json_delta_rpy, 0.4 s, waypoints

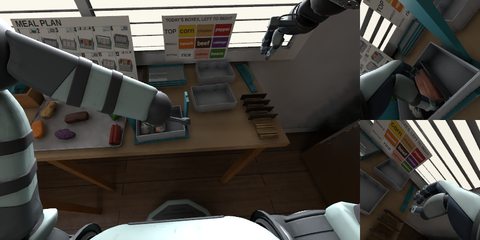R 542 -302 236, 0 0 -100, 99 -10 0, 13, tips 13 27 104, 20 52 105, 5 52 106, -8 34 56. L 443 47 38, -1 5 -100, -100 -9 1, 54, tips 13 7 104, 12 -82 106, 5 -38 53, -8 -36 47. Base. Head -4 55. Camera 126 -6 502, 57 -4 -82, -7 -100 0

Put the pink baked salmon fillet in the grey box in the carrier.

{"right": {"position": {"x": -0.5, "y": 0.0, "z": 0.2}, "rotation": {"roll": -0.1, "pitch": -0.1, "yaw": 0.0}, "thumb": {"thumb_x": -0.4, "thumb_y": -0.7, "thumb_z": 0.0}, "index": {"index_x": 0.0, "index_y": -0.2, "index_z": 0.8}, "middle": {"middle_x": 0.0, "middle_y": 0.1, "middle_z": 0.0}, "ring": {"ring_x": 0.0, "ring_y": 0.0, "ring_z": 0.1}}, "left": {"position": {"x": -0.2, "y": 0.6, "z": -4.8}, "rotation": {"roll": 0.0, "pitch": 0.1, "yaw": 0.0}, "grip": 0.48, "thumb": {"thumb_x": 0.3, "thumb_y": -16.9, "thumb_z": 2.0}, "index": {"index_x": 1.2, "index_y": 9.2, "index_z": 2.0}, "middle": {"middle_x": 0.0, "middle_y": 0.0, "middle_z": -0.1}, "ring": {"ring_x": 0.0, "ring_y": 0.0, "ring_z": -0.1}}, "base": {"forward": 0.0, "left": 0.3, "turn_left": 0.0}}
